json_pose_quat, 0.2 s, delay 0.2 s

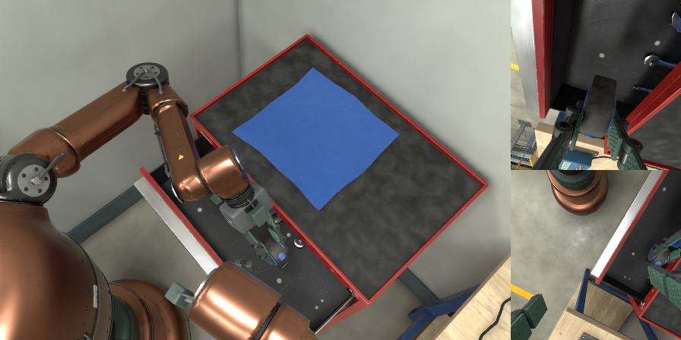R 510 7 442, 0 0 -100, 0 100 0, 138. L 565 201 207, 44 -38 -82, 66 75 0, 31. Camera 539 -53 1177, -3 43 -90, 100 7 0
{"right": {"position": [0.510, 0.007, 0.442], "rotation": [0.001, 0.000, -1.000, -0.001], "gripper": 0.138}, "left": {"position": [0.565, 0.201, 0.207], "rotation": [0.283, 0.334, 0.893, -0.105], "gripper": 0.031}}

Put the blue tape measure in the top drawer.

{"left": {"position": [0.561, 0.200, 0.106], "rotation": [0.282, 0.335, 0.893, -0.106], "gripper": 0.000}}
